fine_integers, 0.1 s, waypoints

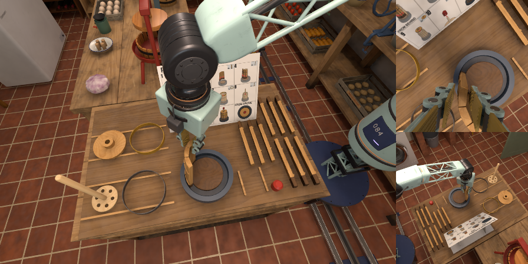R 1001 20 1063, 3 -3 -100, -71 70 -5, 30. Camera 1009 291 1593, -6 -50 -86, -99 16 -2
100080,2030,106256,-12066,28812,-677,3006

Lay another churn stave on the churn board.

100125,1992,106341,-12061,28754,-710,4
